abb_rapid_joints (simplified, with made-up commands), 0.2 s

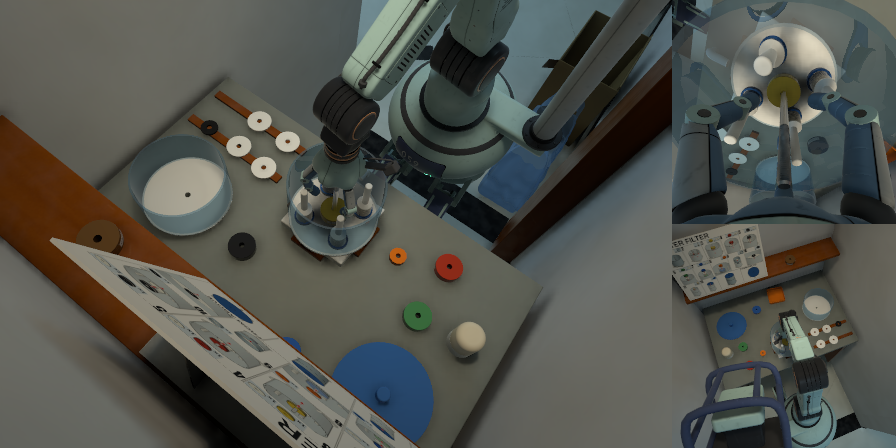R joints 6 -2 121 2 50 -8, 346 -39 118, 0 0 -100, 100 2 0, 63, tips 0 -40 147, 34 20 147, -34 20 147. Torso joints 155. Base. Camera 713 192 916, -36 -22 -91, -62 79 6
MoveAbsJ [6.4,-2.0,121.1,1.6,49.6,-8.3], v10, fine, tool0;
g_MoveTo 63.0;
Set_thumb [0.0,-39.6,147.0];
Set_index [33.9,19.6,146.8];
Set_middle [-34.4,19.6,146.8];
Set_torso [155.0];
Set_base [0.0,0.0,0.0];

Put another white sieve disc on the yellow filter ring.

MoveAbsJ [6.5,-3.9,119.3,1.6,53.3,-8.3], v40, fine, tool0;
g_MoveTo 62.9;
Set_index [33.5,19.4,146.9];
Set_middle [-34.3,19.7,146.9];
Set_base [0.0,-0.2,0.0];
